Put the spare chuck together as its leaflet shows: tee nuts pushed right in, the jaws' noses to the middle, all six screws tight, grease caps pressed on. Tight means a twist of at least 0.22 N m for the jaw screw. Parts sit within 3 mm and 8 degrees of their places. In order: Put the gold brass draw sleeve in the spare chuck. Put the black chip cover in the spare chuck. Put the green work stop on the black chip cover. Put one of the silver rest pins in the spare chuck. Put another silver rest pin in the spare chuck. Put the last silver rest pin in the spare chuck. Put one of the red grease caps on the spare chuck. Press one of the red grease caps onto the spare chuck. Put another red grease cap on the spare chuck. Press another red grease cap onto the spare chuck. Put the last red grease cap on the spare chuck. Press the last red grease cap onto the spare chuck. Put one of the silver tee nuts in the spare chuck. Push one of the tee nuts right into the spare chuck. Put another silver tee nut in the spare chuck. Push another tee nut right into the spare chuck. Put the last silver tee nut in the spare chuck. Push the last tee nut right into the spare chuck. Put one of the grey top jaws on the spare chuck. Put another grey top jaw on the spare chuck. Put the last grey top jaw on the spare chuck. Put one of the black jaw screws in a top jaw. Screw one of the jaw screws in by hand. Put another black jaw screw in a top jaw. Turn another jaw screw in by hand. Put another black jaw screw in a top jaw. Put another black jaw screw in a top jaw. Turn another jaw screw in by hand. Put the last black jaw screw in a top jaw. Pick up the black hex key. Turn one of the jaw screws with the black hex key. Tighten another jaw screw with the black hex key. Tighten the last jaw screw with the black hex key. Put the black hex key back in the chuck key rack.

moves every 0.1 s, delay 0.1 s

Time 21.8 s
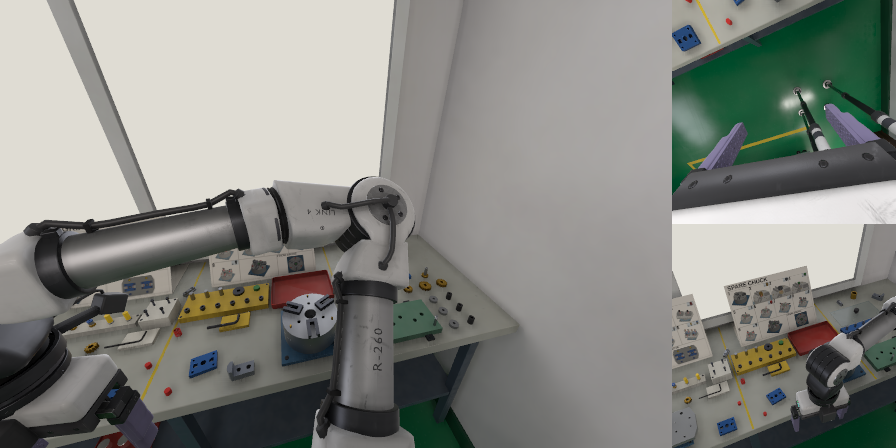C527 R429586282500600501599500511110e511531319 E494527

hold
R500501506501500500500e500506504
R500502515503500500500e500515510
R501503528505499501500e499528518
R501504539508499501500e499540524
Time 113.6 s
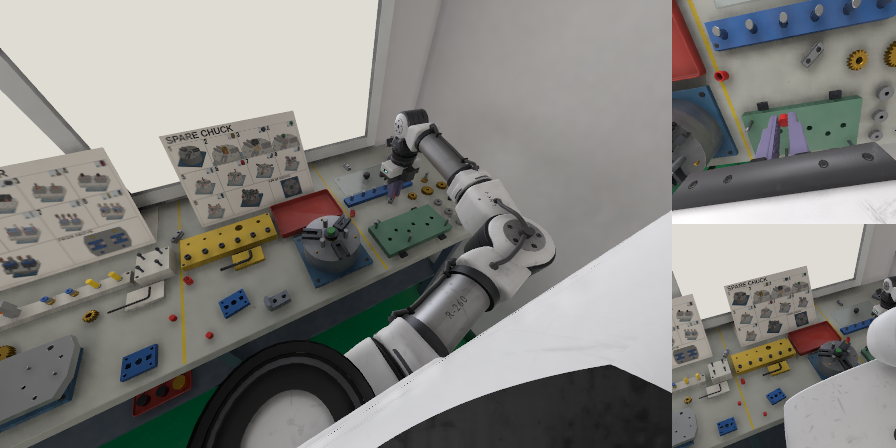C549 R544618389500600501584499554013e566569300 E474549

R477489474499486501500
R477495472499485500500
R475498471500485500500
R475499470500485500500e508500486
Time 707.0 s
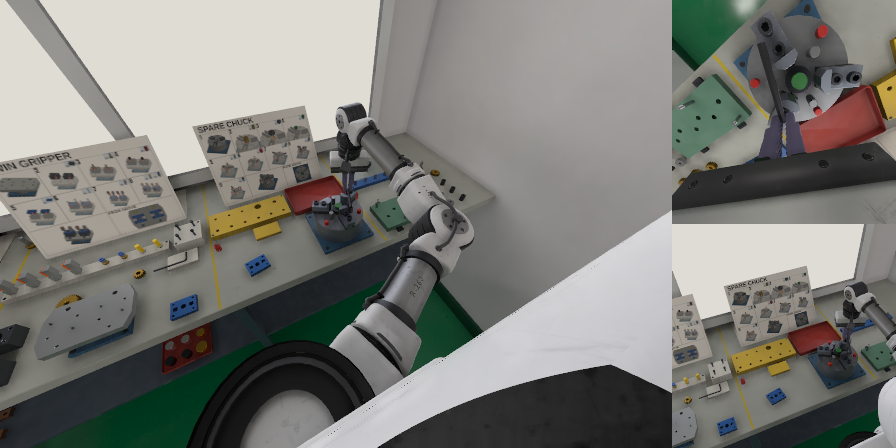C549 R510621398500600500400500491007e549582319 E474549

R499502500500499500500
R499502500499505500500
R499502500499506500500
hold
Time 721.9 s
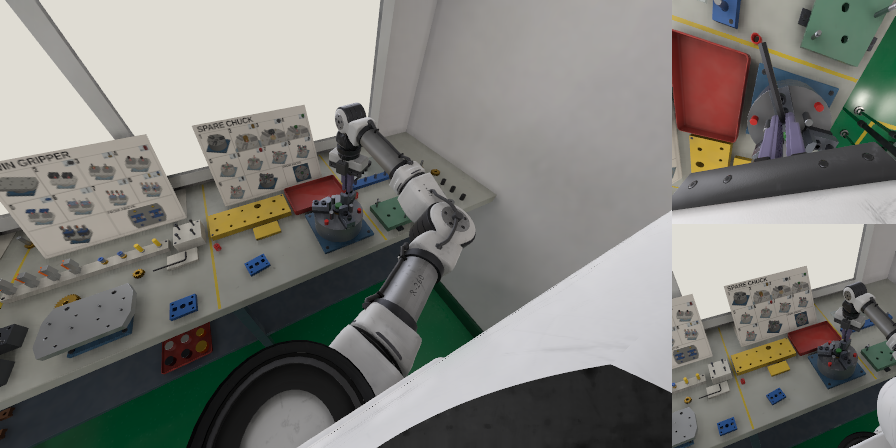C549 R510621399501600500571499430007e548581320 E474549

R500500499501552500500
R500500499500552500500e501502499
R499500500500552500500
R499500500500551500500e501492499
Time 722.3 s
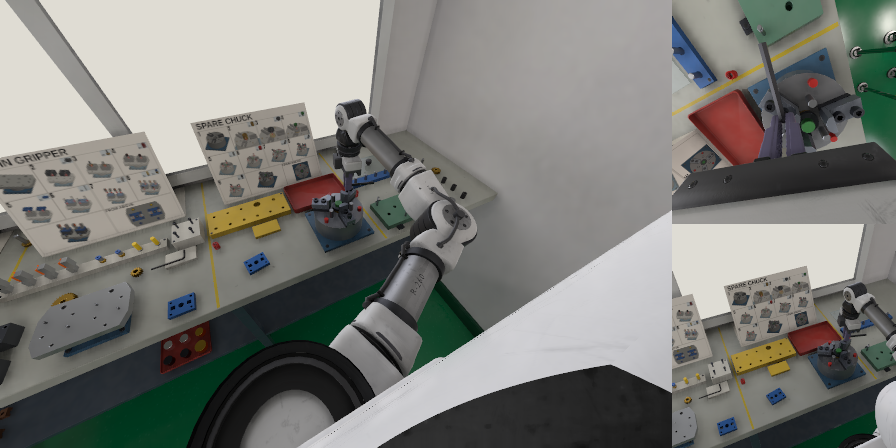C549 R510619399501600500504500400007e548579319 E474549

R499500500500551501500
R499500500500550501500
R499500500500542500500
R499500500500530500500
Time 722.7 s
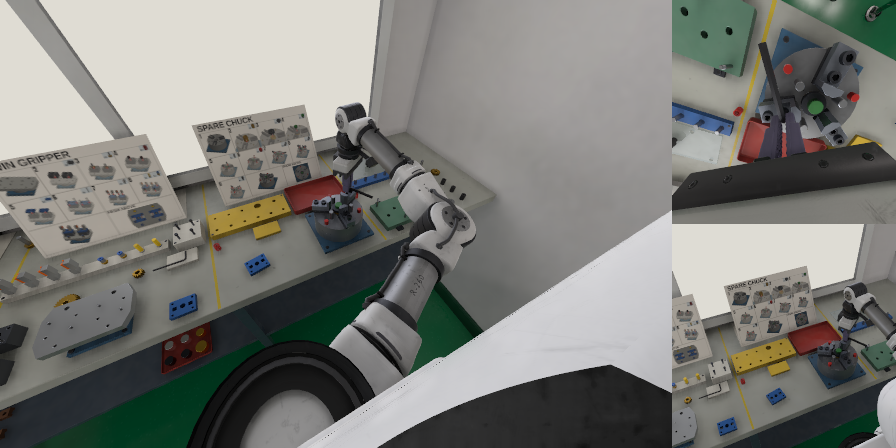C549 R510621398501600499439500421007e548581319 E474549

R499500500501516500500
hold
R500500501500501501500
hold
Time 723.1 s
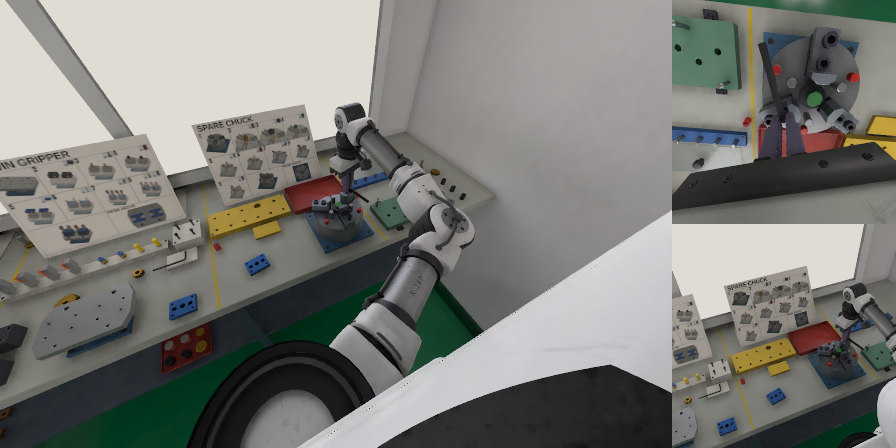C549 R510621398501600499428500430007e548581319 E474549

hold
R499500501500495500500
R500499501500491500500
R500498501501492500500
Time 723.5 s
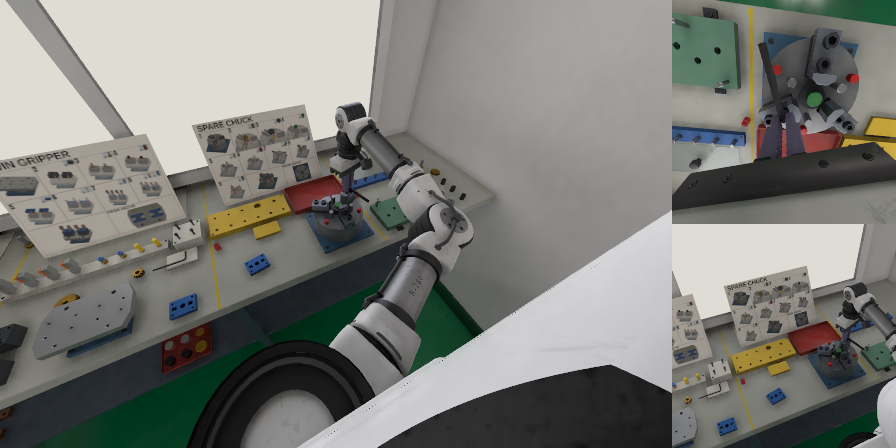C549 R510621398501600499433499425007e548581320 E474549

R500496501
R500494501
R500494501
R500497500
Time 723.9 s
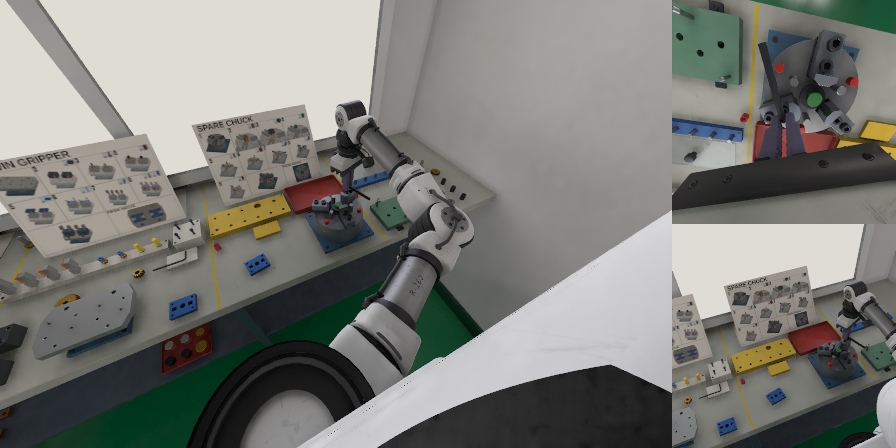C549 R510619398501600500435500424007e548581320 E474549

hold
hold
R500500500500490500500
R500500500500478500500
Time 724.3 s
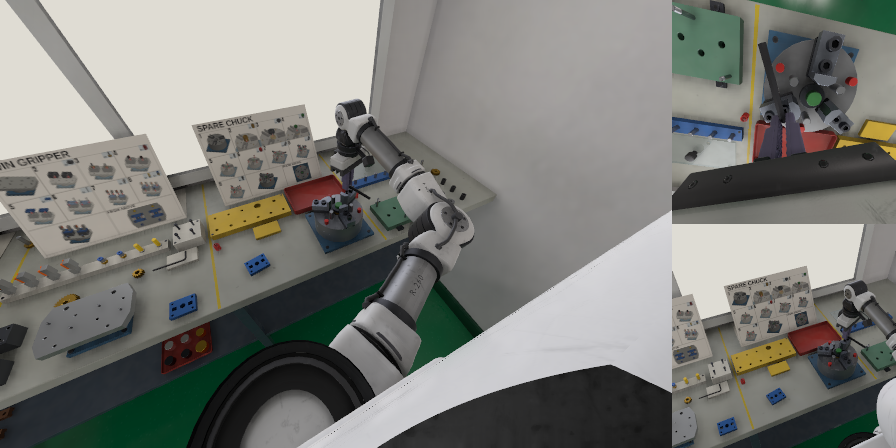C549 R510619398501600500439500421007e548580320 E474549

R500500499500464500500
R500500499500454500500
R501500500500450500500
R501500500500449500500
